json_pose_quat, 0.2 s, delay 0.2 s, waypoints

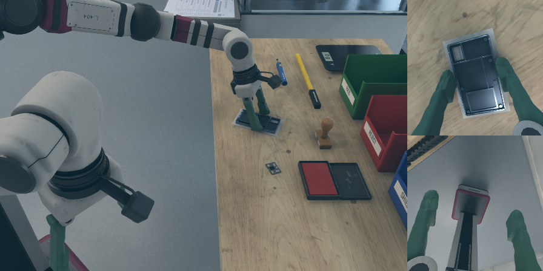R 522 74 226, 0 0 -100, 0 -100 0, 100. L 372 652 21, 35 13 -93, 36 -93 0, 60. Camera 826 -42 667, -52 54 -66, 72 70 1
{"right": {"position": [0.522, 0.074, 0.226], "rotation": [0.000, 1.000, 0.000, 0.000], "gripper": 0.100}, "left": {"position": [0.372, 0.652, 0.021], "rotation": [0.034, -0.965, -0.179, -0.187], "gripper": 0.060}}

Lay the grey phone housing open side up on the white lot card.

{"right": {"position": [0.522, 0.075, 0.226]}, "left": {"position": [0.371, 0.652, 0.021], "rotation": [0.035, -0.964, -0.186, -0.188], "gripper": 0.071}}
